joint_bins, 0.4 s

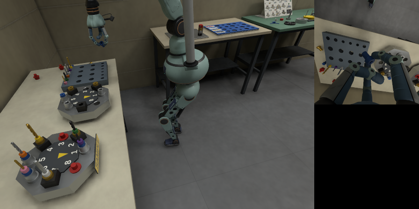R joints -28 14 92 -4 68 -61, 428 223 1123, 0 0 -100, 0 100 0, 29, tips 0 29 102, 20 10 146, -13 10 146. Torso joints 288. Base. Camera 59 1168 1437, 6 -77 -63, -100 -4 -5

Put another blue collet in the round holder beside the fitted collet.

128 127 129 128 128 128 26 128 128 128 128 128 128 128 128 128 128 149 125 142
